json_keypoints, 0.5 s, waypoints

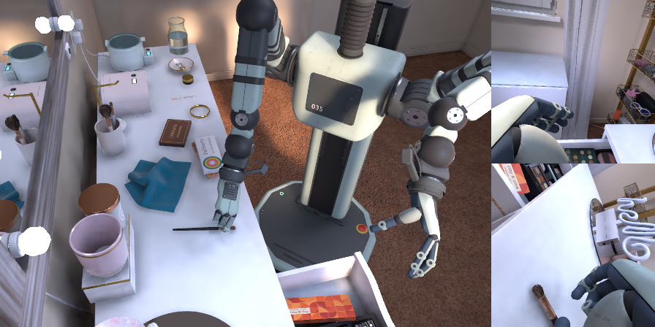R 522 -106 27, 20 -24 -95, 85 52 5, 14, tips 14 21 91, 14 58 92, 5 37 61, -8 34 55. L 532 270 221, 67 -46 -58, -51 -85 8, 81, tips 13 10 103, 18 -89 104, 3 -89 105, -11 -90 102. Camera 1005 222 813, -62 -34 -70, -50 86 2
{"right": {"points": [497.8, -77.1, 141.2, 507.7, -115.2, 26.5, 536.7, -97.3, 28.1], "thumb": [14.0, 20.9, 91.2], "index": [14.0, 58.2, 91.9], "middle": [5.3, 37.2, 60.8], "ring": [-8.3, 33.6, 55.1]}, "left": {"points": [452.0, 324.8, 291.3, 506.7, 226.9, 225.4, 558.3, 312.9, 217.2], "thumb": [12.6, 10.3, 103.3], "index": [17.7, -89.0, 104.3], "middle": [3.3, -89.5, 105.3], "ring": [-10.5, -90.1, 102.1]}}

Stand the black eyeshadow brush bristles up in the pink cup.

{"right": {"points": [498.4, -76.6, 129.5, 508.0, -115.6, 15.1, 537.4, -97.4, 16.6], "thumb": [13.9, 21.0, 90.9], "index": [14.0, 58.3, 91.8], "middle": [5.3, 36.8, 62.1], "ring": [-8.3, 33.6, 54.8]}, "left": {"points": [451.7, 324.6, 291.6, 506.4, 226.7, 225.7, 557.9, 312.7, 217.4]}}
